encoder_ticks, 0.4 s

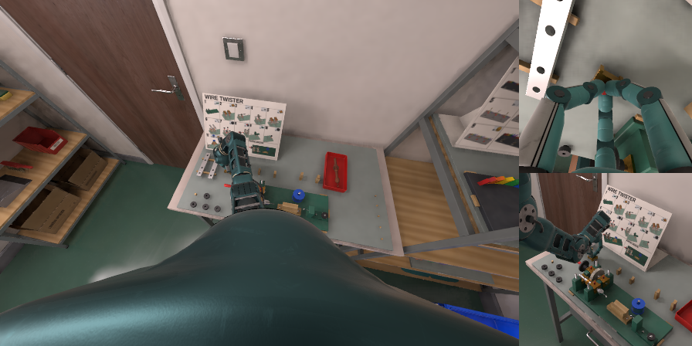R joints -16 35 55 37 -74 109, 559 200 53, 0 0 -100, -16 -99 0, 1, tips 0 -10 152, 7 4 152, -8 5 152. Torso joints 746. Base. Camera 97 5 824, 50 3 -87, 7 -100 0
1871,2445,2672,2472,1203,3291,1,0,-10,152,7,4,152,-8,5,152,746,0,0,2048

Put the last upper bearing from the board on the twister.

1871,2441,2706,2468,1181,3309,0,0,2,146,-7,-4,143,6,-4,143,746,0,0,2048
